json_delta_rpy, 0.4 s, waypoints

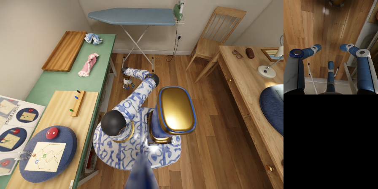R 61 -480 615, 0 1 -100, 91 -42 0, 59, tips 0 -38 147, 32 19 147, -33 19 147. Base. Head -92 63. Camera -62 87 1523, -1 -45 -89, -100 3 0

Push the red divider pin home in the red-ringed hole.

{"arm": {"position": {"x": -1.5, "y": 18.8, "z": -75.2}, "rotation": {"roll": -0.2, "pitch": 0.0, "yaw": -25.7}, "thumb": {"thumb_x": 0.0, "thumb_y": 0.0, "thumb_z": 0.1}, "index": {"index_x": 0.1, "index_y": 0.1, "index_z": 0.3}, "middle": {"middle_x": -0.3, "middle_y": 0.2, "middle_z": 0.1}}, "base": {"forward": 0.1, "left": 0.0, "turn_left": 0.0}}
